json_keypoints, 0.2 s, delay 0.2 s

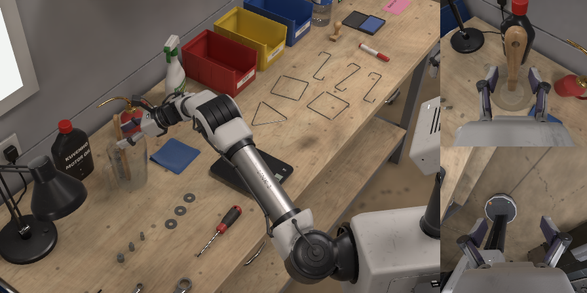R 564 -246 412, 0 0 -100, 0 -100 0, 96. L 685 645 192, 15 83 -54, 98 -18 0, 58. Camera -672 536 1479, 70 -9 -71, -14 -99 -1
{"right": {"points": [564.7, -245.9, 532.2, 564.4, -188.1, 412.1, 564.4, -304.1, 412.3]}, "left": {"points": [666.7, 545.5, 257.4, 723.6, 637.5, 192.3, 646.5, 651.6, 192.0]}}

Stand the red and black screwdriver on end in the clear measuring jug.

{"right": {"points": [563.7, -247.5, 532.3, 563.6, -189.5, 412.3, 563.6, -305.5, 412.3]}, "left": {"points": [658.5, 479.6, 303.0, 702.6, 575.7, 234.0, 624.3, 578.4, 232.2]}}
